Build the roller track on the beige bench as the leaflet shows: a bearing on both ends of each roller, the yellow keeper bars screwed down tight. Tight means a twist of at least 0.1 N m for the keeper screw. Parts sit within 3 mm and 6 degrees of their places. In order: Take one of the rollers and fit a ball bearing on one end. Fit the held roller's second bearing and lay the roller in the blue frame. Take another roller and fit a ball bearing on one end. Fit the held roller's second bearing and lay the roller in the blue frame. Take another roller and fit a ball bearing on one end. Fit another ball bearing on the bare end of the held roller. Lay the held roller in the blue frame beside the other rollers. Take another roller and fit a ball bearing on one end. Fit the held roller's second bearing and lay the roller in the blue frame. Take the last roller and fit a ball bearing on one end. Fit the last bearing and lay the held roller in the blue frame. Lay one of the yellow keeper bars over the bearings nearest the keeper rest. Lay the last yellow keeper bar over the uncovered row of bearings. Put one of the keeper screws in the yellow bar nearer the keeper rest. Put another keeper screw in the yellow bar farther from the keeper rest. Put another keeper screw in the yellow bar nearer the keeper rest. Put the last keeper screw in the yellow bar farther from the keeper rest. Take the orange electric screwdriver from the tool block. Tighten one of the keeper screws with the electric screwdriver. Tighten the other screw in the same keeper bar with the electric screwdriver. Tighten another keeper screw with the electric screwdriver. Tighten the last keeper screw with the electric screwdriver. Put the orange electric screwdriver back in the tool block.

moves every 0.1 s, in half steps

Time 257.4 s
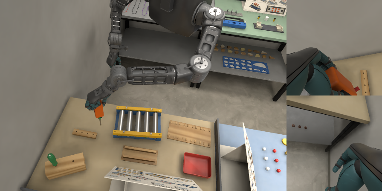C551 R471781544527591533442542430023t515520624i515573626m506543574r490540566e467715636 L461723413500600502594500535036t516480624i524429625m506429625r489457556e570674433

B466480568
Lt502463487 B471485558
B477489545
B485493530
B493497515
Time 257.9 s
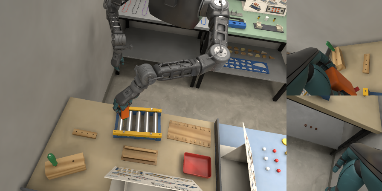C551 R477781543521591537455542422023t515520624i515573626m506543574r490540566e457715633 L490723413499600502587500550036t515480624i524430625m506429625r489457556e596674453

hold
hold
hold
hold
hold
hold
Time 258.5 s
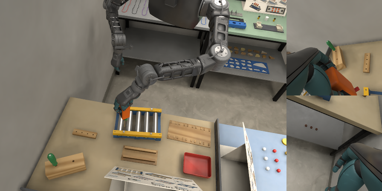C551 R477781543521591536455542421023t515520624i515573626m506543574r490540566e456715633 L490723412499600502587500550036t515480624i524430625m506429625r489457556e596674454

L499522509
L497546515
L498560516
L497546508
L499526502
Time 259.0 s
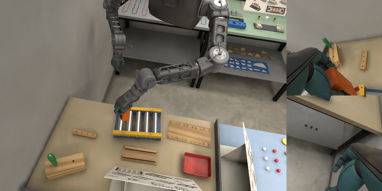C551 R477781543521591537455542421023t515520624i515573626m506543574r490540566e456715633 L489733415500600502587499550036t515480624i524430625m506429625r489457556e596678455

L500508500
hold
hold
L498502496
L495512494
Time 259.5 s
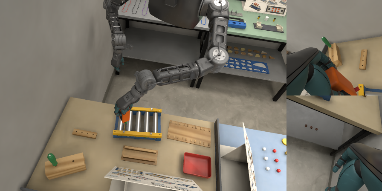C551 R477781543521591536455542421023t515520624i515573626m506543574r490540566e456715633 L489735415499600502587500550036t515480624i524430625m506429625r489457556e596679455

L495518494
L496516495
L500512497
L498512499
L500514500
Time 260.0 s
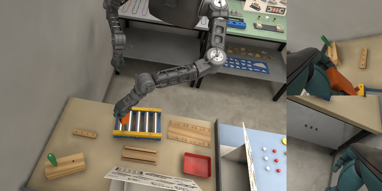C551 R477781543521591536455542421023t515520624i515573626m506543574r490540566e456715633 L489738414499600502587500550036t515480624i524430625m506429625r489457556e595681456

L502516501
L503518502
hold
hold
hold
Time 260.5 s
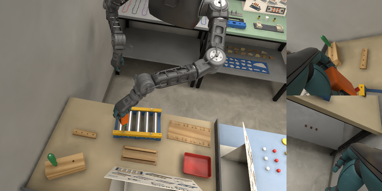C551 R477781542521591536455542421023t515520624i515573626m506543574r490540566e456715633 L488739413499600502587500550035t515480624i524429625m506429625r489457556e594681456

L504516505
hold
hold
hold
hold
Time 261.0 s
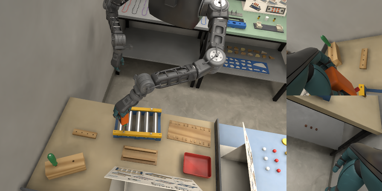C551 R477781542521591536455542421023t515520624i515573626m506543574r490540566e456715633 L488739414499600502587500550035t515480624i524429625m506429625r489457556e594681456

hold
hold
L503516502
hold
hold
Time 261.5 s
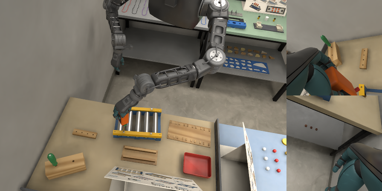C551 R477781542521591536455542421023t515520624i515573626m506543574r490540566e456715633 L488739414499600502587500550035t515480624i524429625m506429625r489457556e594681456

hold
L505516504
hold
Li498519494m500518494
hold
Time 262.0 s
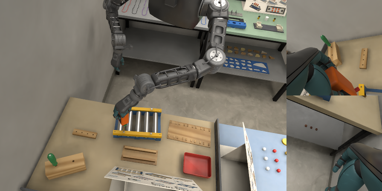C551 R477781542521591536455542421023t515520624i515573626m506543574r490540566e456715633 L488739414499600502587500550035t515480624i524430625m506429625r489457556e594681456

L502516504
hold
L504516505
L505516504
hold
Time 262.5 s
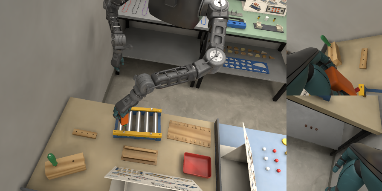C551 R477781542521591536455542421023t515520624i515573626m506543574r490540566e456715633 L488739414499600502587500550035t515480624i524430625m507429626r489457556e594681456

hold
L504516505
hold
Lt504463487m499518493
L503516502
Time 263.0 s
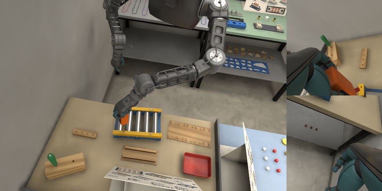C551 R477781542521591536455542421023t515520624i515573626m506543574r490540566e456715633 L488739414499600502587500550035t515480624i524430625m507429626r489457556e594682456

hold
hold
L505516504
hold
L505516504
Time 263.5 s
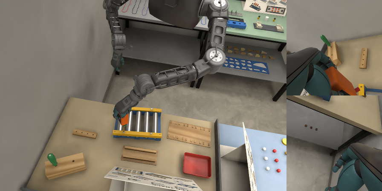C551 R477780542521591536455542421023t515520624i515573626m506543574r490540566e456715633 L488740414499600502587500550035t515480624i524430625m507429625r489457556e594682456

hold
Lt505463487
hold
hold
hold
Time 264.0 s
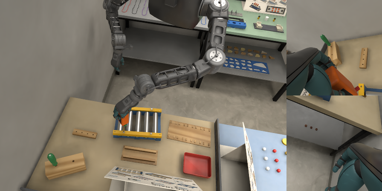C551 R477781542521591536455542421023t515520624i515573626m506543574r490540566e456715633 L488740414499600502586500550035t518480624i524429625m507430625r489457556e594682456

L502514504
L502516504t499464487i498520494
hold
Lt494464488m499514495
Lt491464487
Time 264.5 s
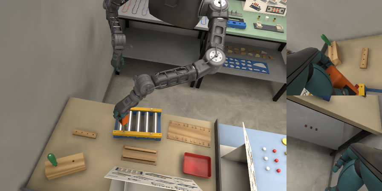C551 R477780542521591536455542421023t515520624i515573626m506543574r490540566e456715633 L488740413499600502586500551034t528480624i522428625m506433624r489457556e594682456

Lt487464488i499522494
Lt483464487m501510496
Lt480464487m501509497
L504516505500506497500
Lt478463487
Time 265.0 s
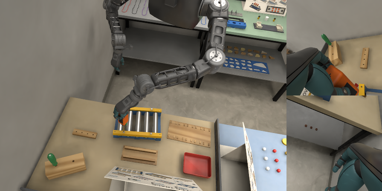C551 R477780542521591536455542421023t515520624i515573626m506543574r490540566e456715633 L488740413499600502586500552033t530479624i521428625m506435624r489457556e594682456

hold
hold
hold
L505512506500494500500t477466488i502518495m501508497
L506508505500480500500t478473492i502515497m501504499
L506508505501466498500t479478494i502513497m501503499
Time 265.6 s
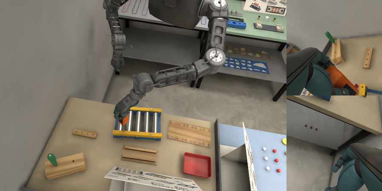C551 R477781543521591536455542421023t515520624i515573626m506543574r490540566e456715633 L488740414499600502579500561035t526479624i523427626m506432625r489457556e594682456

L506506502501458498500t481482496i502511498m501504499
L507506500500456497500t484484496i501510498m501504498
L508506499498458499500t488486496i500509498
L504504501500464500500t491487497i500508498m500506498
L504502501500472500500t493488498
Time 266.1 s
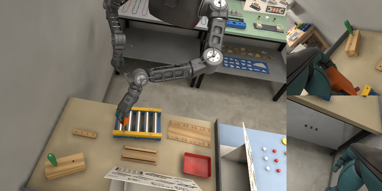C551 R477780543521591536455542421023t515520624i515573626m506543574r490540566e456715633 L489740414498600501552500586037t514481624i525429625m508428625r489457556e592683457

L502500501501480498500i499506499e489494502
L503498500501484498500t498488498
L502494501500490500500t500488498i499504500m499506499
L502492501500494500500t501488498
L500492500t502488498
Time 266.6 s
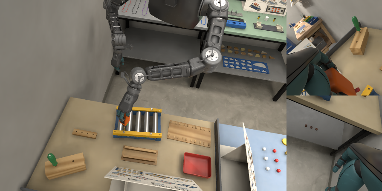C551 R477781543521591536455542421023t515520624i515573626m506543574r490540566e456715633 L490739414499600501542499591037t511481624i524430626m507428626r489457556e590682457

hold
Lt503489498
hold
hold
hold
